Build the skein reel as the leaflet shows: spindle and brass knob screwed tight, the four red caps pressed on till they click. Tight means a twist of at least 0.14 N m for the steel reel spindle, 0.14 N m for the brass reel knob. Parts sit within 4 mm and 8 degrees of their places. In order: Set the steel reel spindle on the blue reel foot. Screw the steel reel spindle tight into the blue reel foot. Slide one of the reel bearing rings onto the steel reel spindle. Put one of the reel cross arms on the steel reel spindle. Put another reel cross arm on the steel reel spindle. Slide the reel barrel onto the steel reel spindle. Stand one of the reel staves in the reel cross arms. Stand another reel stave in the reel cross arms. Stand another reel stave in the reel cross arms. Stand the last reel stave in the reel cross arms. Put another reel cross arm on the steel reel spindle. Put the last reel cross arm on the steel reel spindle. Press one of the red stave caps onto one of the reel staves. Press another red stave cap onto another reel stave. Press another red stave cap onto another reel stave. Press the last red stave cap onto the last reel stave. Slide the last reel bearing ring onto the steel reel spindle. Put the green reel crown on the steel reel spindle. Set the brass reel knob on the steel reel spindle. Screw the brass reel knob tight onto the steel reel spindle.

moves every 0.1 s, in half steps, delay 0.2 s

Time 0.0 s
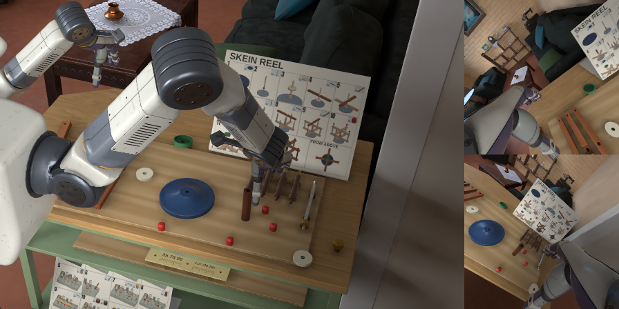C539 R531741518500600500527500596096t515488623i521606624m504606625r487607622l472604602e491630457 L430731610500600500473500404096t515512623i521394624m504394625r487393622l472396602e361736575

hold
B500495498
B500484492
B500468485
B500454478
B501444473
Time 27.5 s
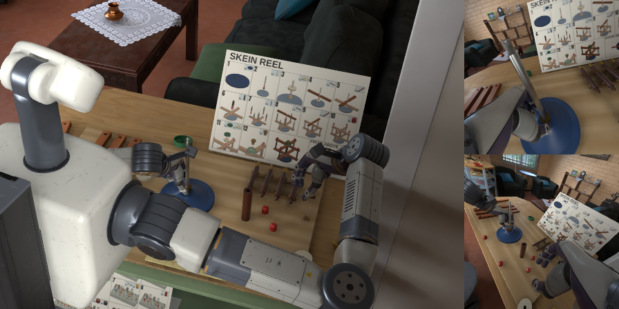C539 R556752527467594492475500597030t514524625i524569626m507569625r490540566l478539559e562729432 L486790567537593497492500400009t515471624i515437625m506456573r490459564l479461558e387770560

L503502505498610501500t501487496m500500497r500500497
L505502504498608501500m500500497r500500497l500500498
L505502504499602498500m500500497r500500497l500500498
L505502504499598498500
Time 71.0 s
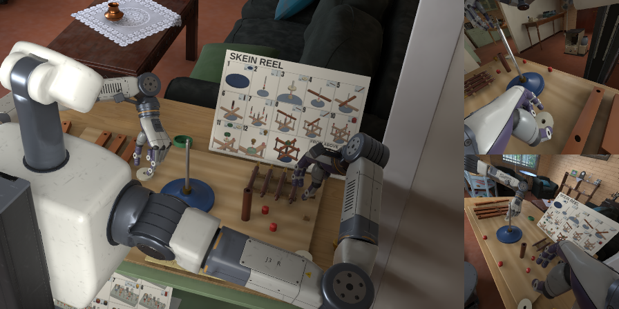C539 R556752527467594492475500597030t514524625i524569626m507569625r490540566l478539559e562729432 L455794589470591471431500572023t515480624i515427625m506457574r490460566l479461560e389735580

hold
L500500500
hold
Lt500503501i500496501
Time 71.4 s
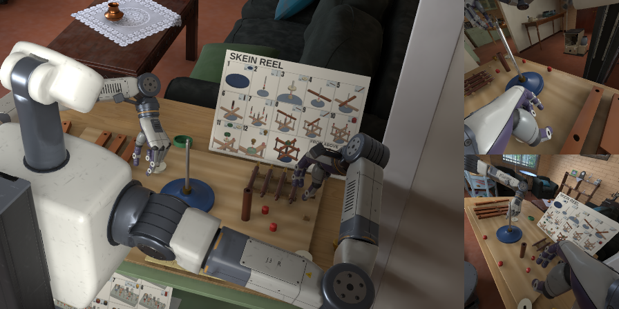C539 R556752527467594492475500597030t514524625i524569626m507569625r490540566l478539559e562729432 L455794589470591471431500572023t515480624i515427625m506457574r490460566l479461560e389735580

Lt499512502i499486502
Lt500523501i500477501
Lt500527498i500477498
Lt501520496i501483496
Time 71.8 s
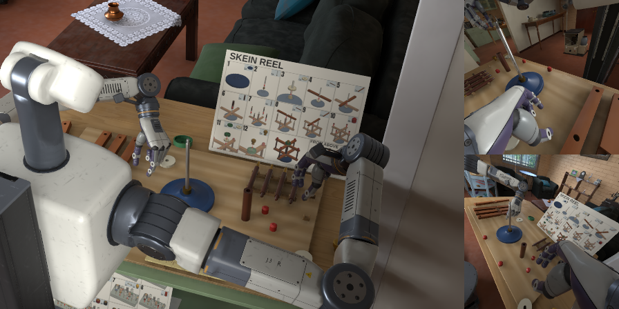C539 R556752527467594492475500597030t514524625i524569626m507569625r490540566l478539559e562729432 L455794589470591471431500572036t515488626i514416627m506457574r490460566l479461560e389735580

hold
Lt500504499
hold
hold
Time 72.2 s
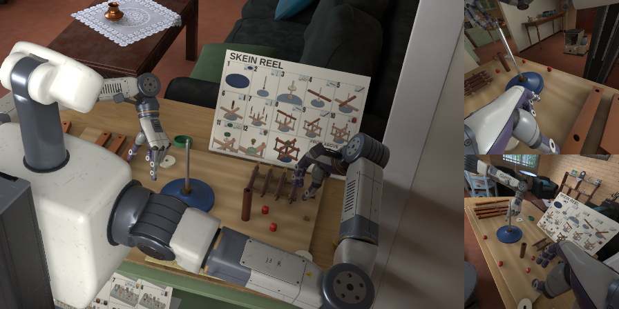C539 R556752527467594492475500597030t514524625i524569626m507569625r490540566l478539559e562729432 L455794589470591471431500572068t516511623i515399625m506457574r490460566l479461560e389735580

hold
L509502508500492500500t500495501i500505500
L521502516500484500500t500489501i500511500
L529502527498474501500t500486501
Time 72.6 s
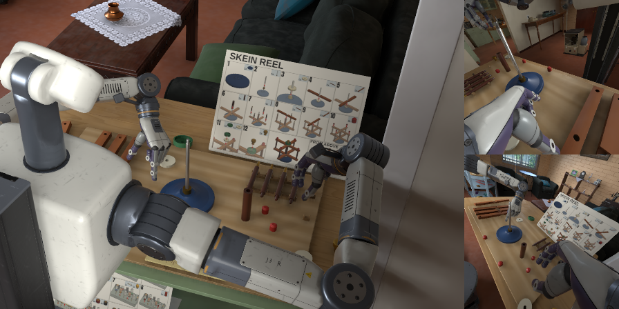C539 R556752527467594492475500597030t514524625i524569626m507569625r490540566l478539559e562729432 L455794589470591471430500571067t515511623i515401626m506457574r490460566l479461560e390736580

L535500533500466500500t500488498
L538500538500460500500t500489492i500507488
L538500538500460500500t500487483i500511482
L537500537500460500500t501487493i500509497r500500499l500500499
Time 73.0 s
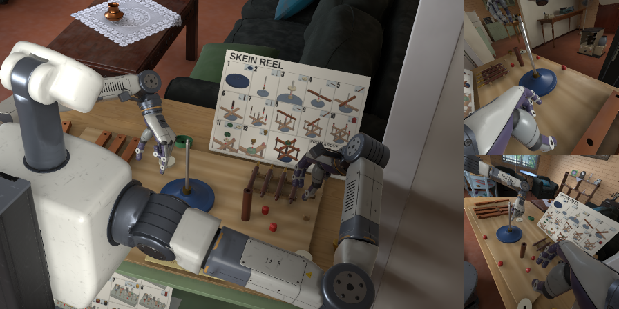C539 R556752527467594492475500597030t514524625i524569626m507569625r490540566l478539559e562729432 L462794595477591465416500554044t515494622i515413623m506457574r490460566l479461560e393736579

L531500535502462499500t499501499i499499498r500500501l501500500
L522502527502470499500t500500495i501500495r500500501
L514500517502480499500t499495497i501506495m500500499r500500499l500500499
L507500508500490500500t500501497i501501495m500500501r500500499l500500501
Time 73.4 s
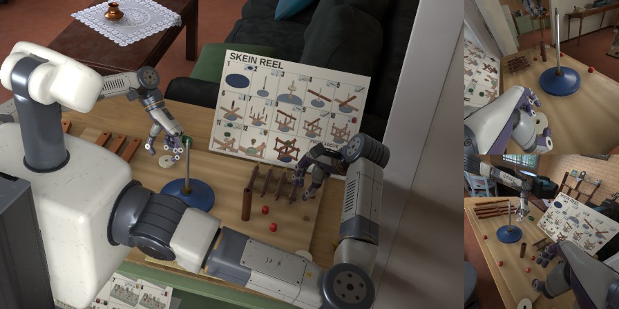C539 R556752527467594492475500597030t514524625i524569626m507569625r490540566l478539559e562729432 L469794602486591460405500532033t516486613i515421613m506457574r490460566l479461559e395737579

Lt500499500i500502499m501500500l500500499
L501500502t501493499i501507497m500500498r500499498l500500498
Lt499500500i500500499m499500500r500500501l501500500
Lt500503497i500496499m500500501r500500501l500500501
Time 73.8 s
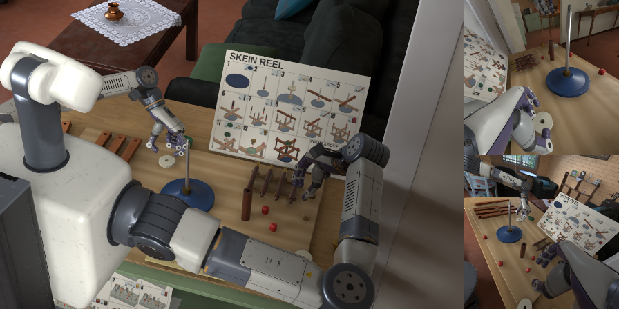C539 R556752527467594492475500597030t514524625i524569626m507569625r490540566l478539559e562729432 L470794603488591459404500528026t516482610i516425609m507456573r490460565l479461558e395737579

Li499494500
L500506500
L500518500
L502528499
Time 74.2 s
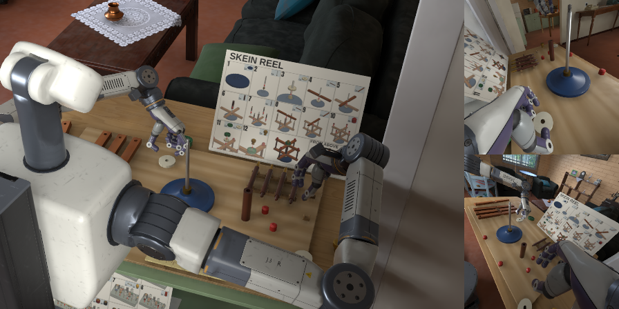C539 R556752527467594492475500597030t514524625i524569626m507569625r490540566l478539559e562729432 L470794603488591459404500528031t516485607i516422608m507457574r490460566l478461559e395737579

L502532499
L501530502e512506493
L500526500
L500518500
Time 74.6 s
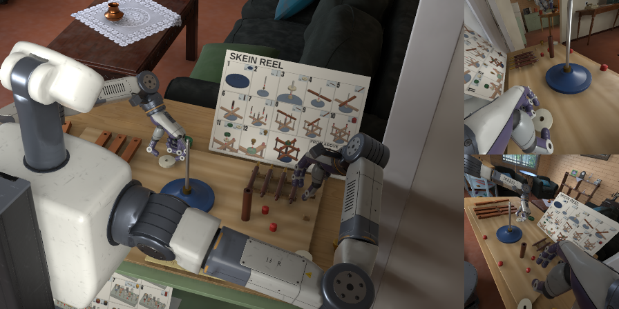C539 R556752527467594492475500597030t514524625i524569626m507569625r490540566l478539559e562729432 L470800603488590459404500528031t516485607i516422608m507456574r490460566l478461559e398739577

L502510499
hold
L500500500
Lt501495499i501505499
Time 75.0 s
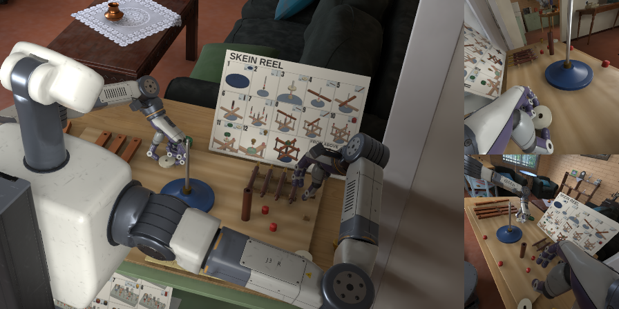C539 R556752527467594492475500597030t514524625i524569626m507569625r490540566l478539559e562729432 L470803603488591459404500528031t516485607i516422608m507456574r490460566l478461559e399740577

hold
Lt501495499i501505500
Lt500499500i500501500
Lt499498500i500503499m500500498r500500499l501500499
Lt500495499i501506498m500500497r500500497l501500497
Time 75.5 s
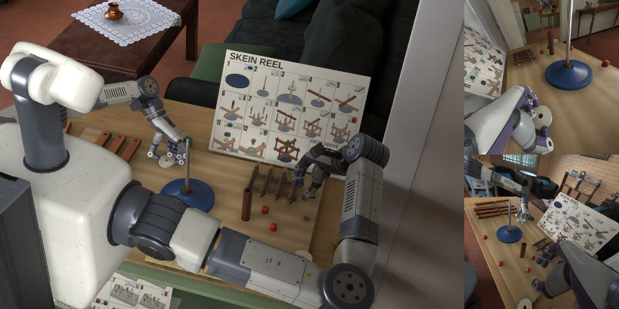C539 R556752527467594492475500597030t514524625i524569626m507569625r490540566l478539559e562729432 L470803603488591459404500528026t517482606i517425608m507457574r490460566l478461559e399740577

Lt500494499m500500497
Lt501493498i501507498m500500497r500500497l501500497
Lm500500497r500500497l501500498
Lm500500497l500500498
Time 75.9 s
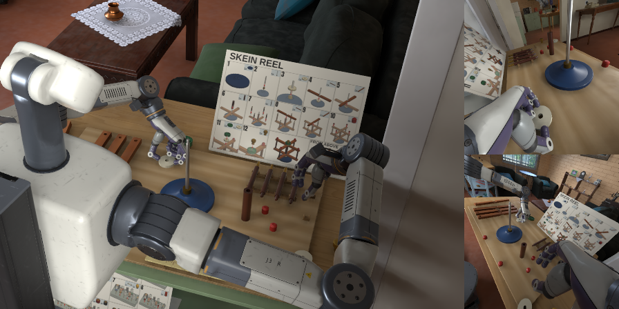C539 R556752527467594492475500597030t514524625i524569626m507569625r490540566l478539559e562729432 L470803603488591459404500528025t516481607i517426607m507456571r490460563l479461557e399740577

Lt500494499m500500497r500500497l500500498
Lm500500497l500500498
Lm500500497r500499497l500499498
hold
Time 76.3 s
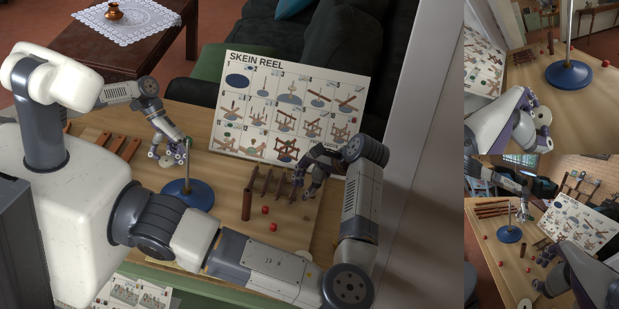C539 R556752527467594492475500597030t514524625i524569626m507569625r490540566l478539559e562729432 L470803603488591459404500528025t516481607i516426607m507456567r490460560l479461554e399740577

L500492500m500499497l500499499
L500480500r499499498l500499499
L501460493
L504442482
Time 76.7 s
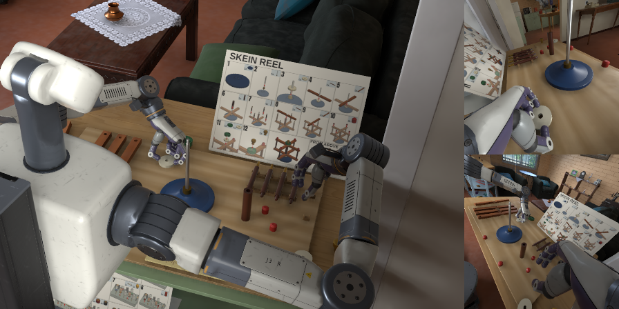C539 R556752527467594492475500597030t514524625i524569626m507569625r490540566l478539559e562729432 L470802603488591459404500528025t516481607i516426607m507456564r490459558l479460552e398739577

L508420470r500498499l500499499
L515402462501500502500e460454518
L519396452e466450517
L522394446e474448515
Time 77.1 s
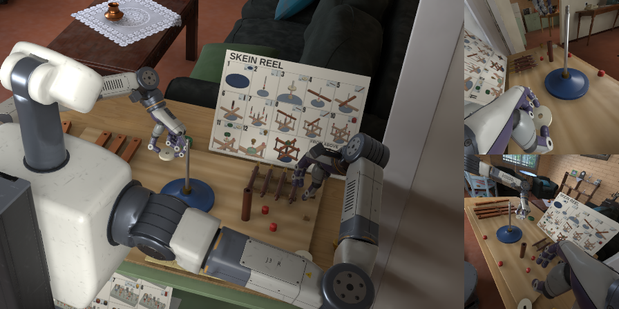C539 R556752527467594492475500597030t514524625i524569626m507569625r490540566l478539559e562729432 L471789599488591460404500528025t516481607i516426607m507455563r490457556l478458551e390733580

L522402442e481454511
L526402441
L527406439
L528406436
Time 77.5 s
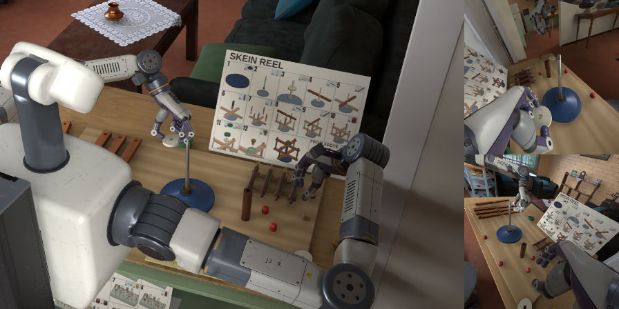C539 R556752527467594492475500597030t514524625i524569626m507569625r490540566l478539559e562729432 L476769588487591460404499528025t516481607i517426607m507455563r490457556l478458551e385723583

L531410434e508456502
L534422435e519456501
L533446437
L531470445499500498500
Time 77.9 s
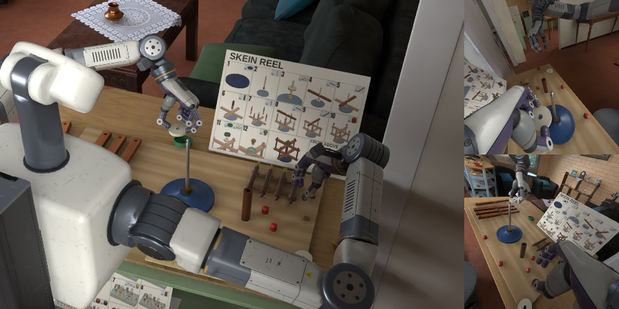C539 R556752527467594492475500597030t514524625i524569626m507569625r490540566l478539559e562730432 L481751575487591460404499528025t516481607i517426607m507455563r490457556l478458551e387715583

L520506463
L511526482
L501526495
hold
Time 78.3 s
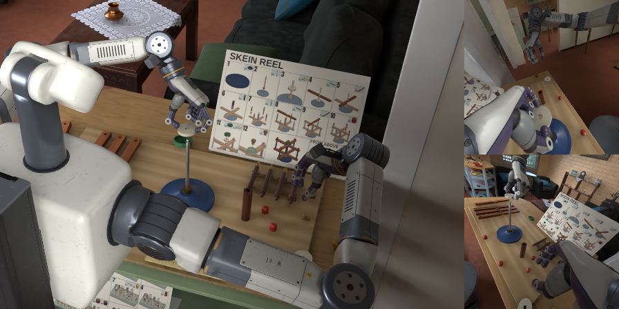C539 R556752527467594492475500597030t514524625i524569626m507569625r490540566l478539559e562729432 L487747566488591460404499528025t516481607i517426607m507455563r490457556l478458551e390714583

L500500500499500498500
hold
hold
L500502500502500503500t502493498i501506499
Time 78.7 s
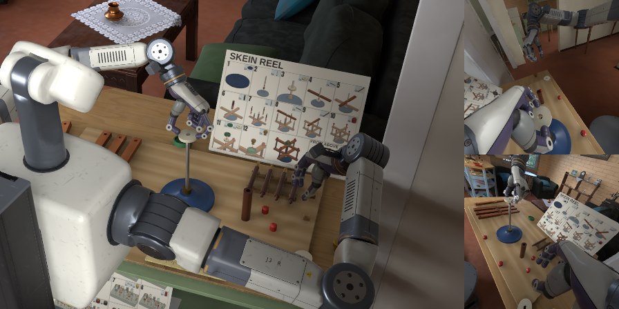C539 R556752527467594492475500597030t514524625i524569626m507569625r490540566l478539559e562729432 L487749565488591460404500528025t516481607i517426607m507455563r490457556l478458551e390715583

L499502498501500506500
L498502497502500508500
L499504498502500508500
L499506498503500505500
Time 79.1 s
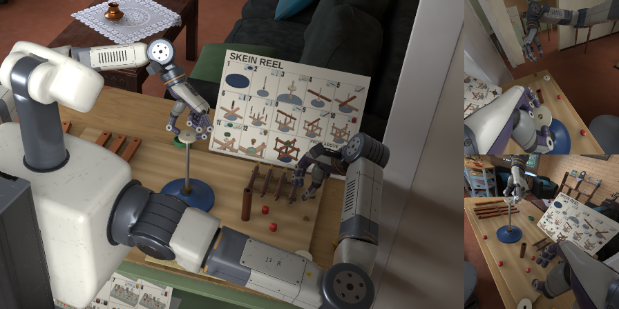C539 R556752527467594492475500597030t514524625i524569626m507569625r490540566l478539559e562729432 L487749565486591460404497528025t517481607i517426608m507455563r490457556l478458551e391715583

L500508500503500505500
L500512500
L500520500
L500540500e500516500
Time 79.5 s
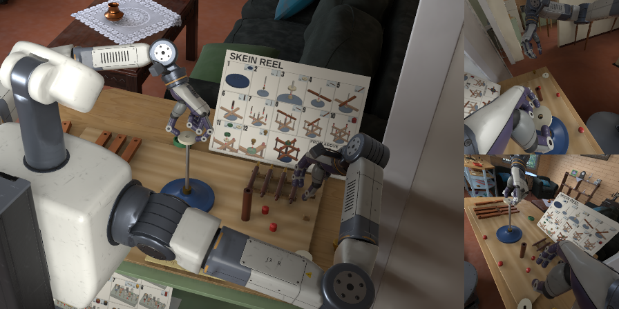C539 R556752527467594492475500597030t514524625i524569626m507569625r490540566l478539559e562729432 L486750565482591462404493527025t517481607i517426608m507455563r490457556l478458551e392714583

L500558500e497524499
L500572500e499534498
L499578498e498540497
L499582498e500542496
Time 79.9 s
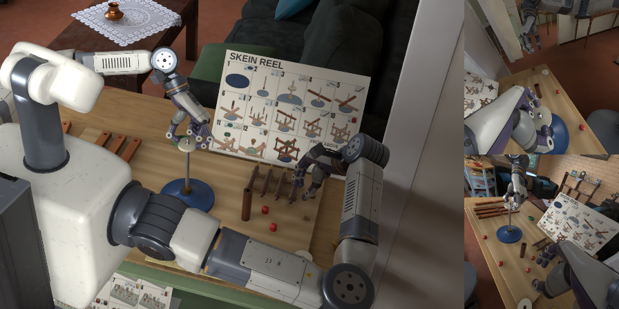C539 R556752527467594492475500597030t514524625i524569626m507569625r490540566l478539559e562729432 L486759565482591462404493528025t517481607i517426608m507455563r490457556l478458551e392719583

L499582498e501542495
L503584501e505542493
L503582501e507540492
L500576500
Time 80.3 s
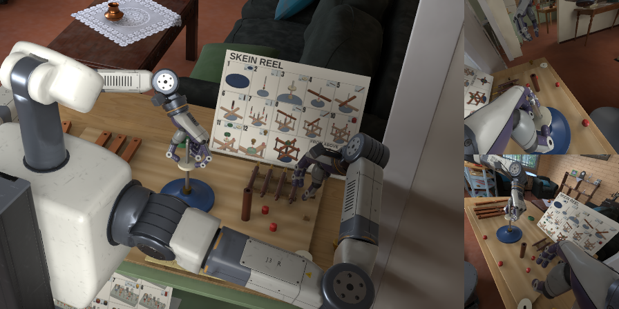C539 R556752527467594492475500597030t514524625i524569626m507569625r490540566l478539559e562729432 L486775565482591462404493528025t517481607i517426608m507455563r490457556l478458551e392727582

L497566499t499493498
L499546498
L500528500
L501512502
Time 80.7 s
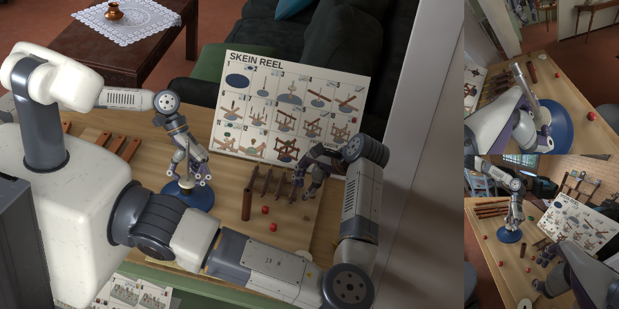C539 R556752527467594492475500597030t514524625i524569626m507569625r490540566l478539559e562729432 L486790565482591462404493528025t517481607i517426608m507455563r490457556l478458551e393734580

L500504500
hold
hold
Lt500495499i501505499
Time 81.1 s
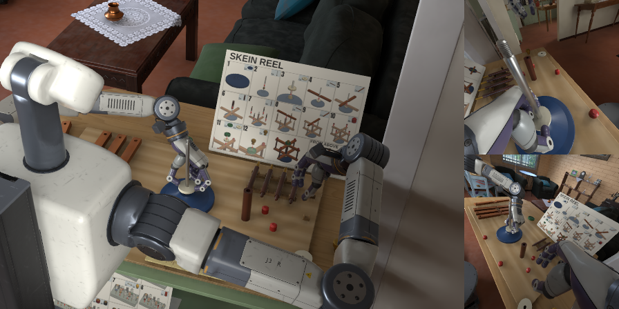C539 R556752527467594492475500597030t514524625i524569626m507569625r490540566l478539559e562729432 L486792565482591462404493528025t517481607i517426608m507455563r490457556l478458551e393735580

Lt500498500i500502500
Lt500501500i500499500
Lt499503501i499497500
Lt499505503i499495501
hold
Lt500502501i500497502m500501503r500501502l500501501
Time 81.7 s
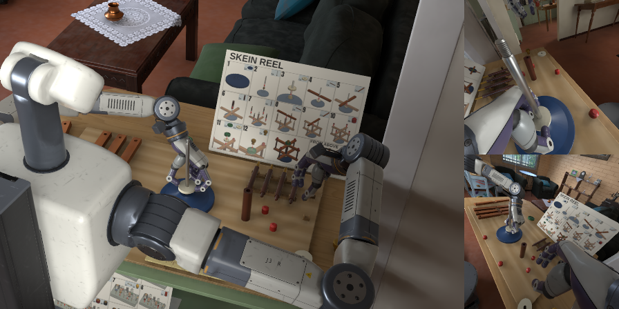C539 R556752527467594492475500597030t514524625i524569626m507569625r490540566l478539559e562729432 L486792565482591462404493528029t516484608i516423608m507455563r490457556l478458551e393735580

Lt500501500i500499501m500501506r500504504l501503503
L500498500m500500506r500501505l500501504
L501486502t499500500m500500506r500501503l501501503
L499472505m500500505r500499505l501501505
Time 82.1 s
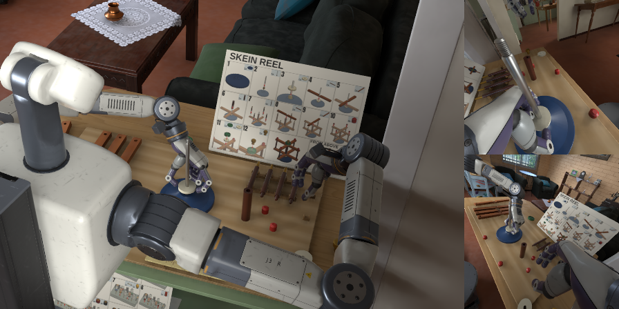C539 R556752527467594492475500597030t514524625i524569626m507569625r490540566l478539559e562729432 L486792565482591462404493528033t516486609i516420610m507456568r490460559l478460553e393735580

L492464523498494497500m500500504
L480466546499490494500l500500504
L459470569500484491500r500500502e444484511
L439476579500484491500
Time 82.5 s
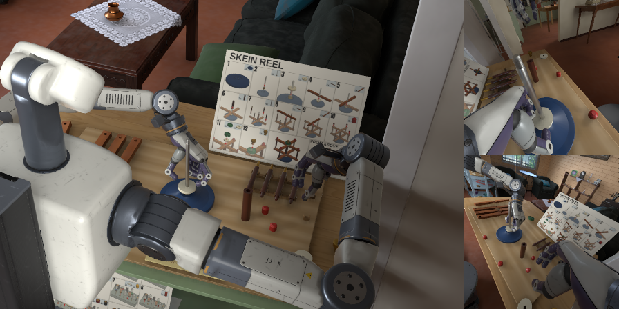C539 R556752527467594492475500597030t514524625i524569626m507569625r490540566l478539559e562729432 L485786569485591461403495524033t515486609i516420610m507456573r490459564l479461559e390733581

L421482575501484495500r500501501
L411490569504486495500r500501501
L401496565507488496500e408488497
L396498564508490498500
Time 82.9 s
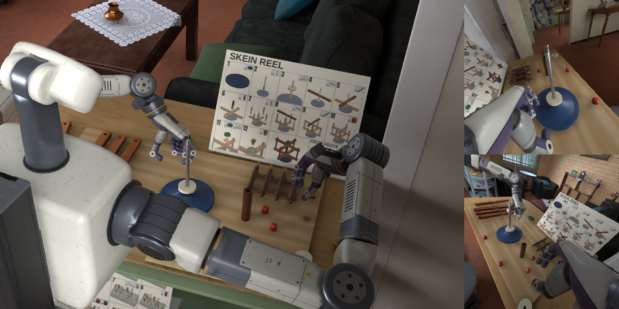C539 R556752527467594492475500597030t514524625i524569626m507569625r490540566l478539559e562729432 L471782584494592461401499514033t515486609i516420610m507456574r490460566l478461560e374731582

L394500560509492500500
L394502556509494500500
L394504549510496501500
L394502544511496503500e424486476
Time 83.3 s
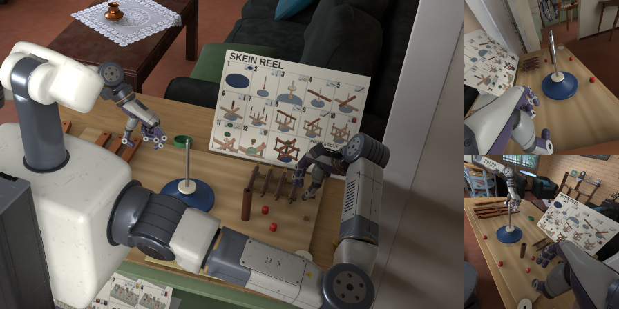C539 R556752527467594492475500597030t514524625i524569626m507569625r490540566l478539559e562729432 L450782596498594466400500508033t515486609i516420610m507456574r490460566l478461560e356729579

L393504538513496502500e425482474
L390504537513496502500e425482469
L389508535514498504500
L387510536515500505500
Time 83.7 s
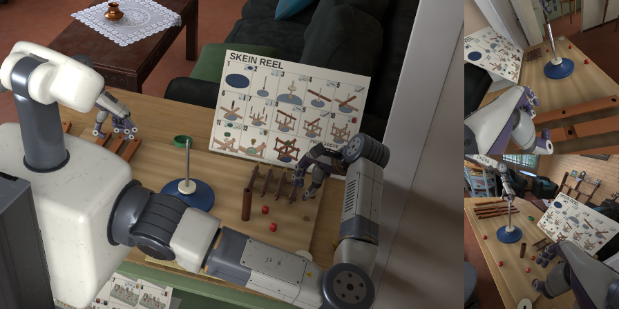C539 R556752527467594492475500597030t514524625i524569626m507569625r490540566l478539559e562729432 L429783605498597475400499504033t515486609i516420610m507456574r490460566l478461560e341726574

L388512534516500504500
L389514531518500504500
L393514526521502504500
L400516522519502505500e451484463
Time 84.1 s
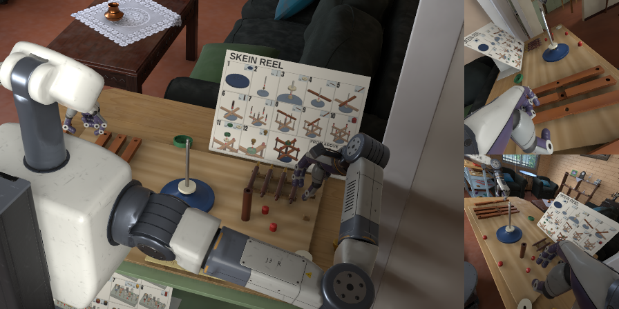C539 R556752527467594492475500597030t514524625i524569626m507569625r490540566l478539559e562729432 L407785612495599485400496504033t515486609i516420610m507456574r490460566l478461560e328725566

L419514516516502505500
L444510511511502503500
L472506504
hold
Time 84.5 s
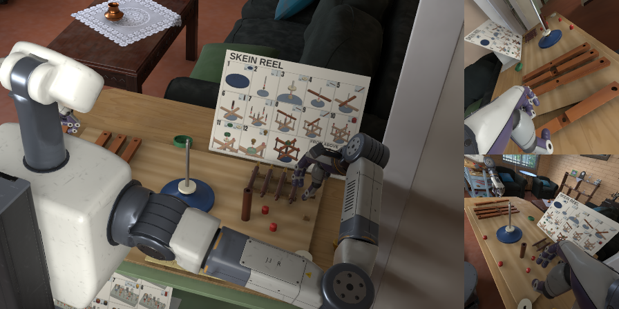C539 R556752527467594492475500597030t514524625i524569626m507569625r490540566l478539559e562729432 L390788616493600497400493504033t515486609i516420610m507456574r490460566l478461560e320722560

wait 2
Lt500501501i499499502m500500502
Lt501505507i500493509m499500512
Lt503513513i502484514m498490532
Lt500520512i504479511m499461546
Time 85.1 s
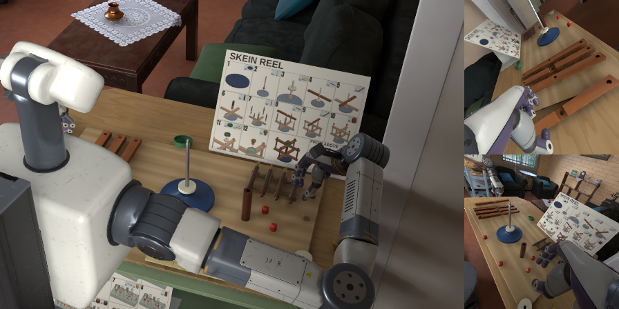C539 R556752527467594492475500597030t514524625i524569626m507569625r490540566l478539559e562729432 L389788616492600497400492505034t515486610i515419611m507456575r490460566l478461560e320722559

Lt499520507i507484505m501441537
Li506493501m502456517
Li504497500m501475502
Lt500502500m500489499
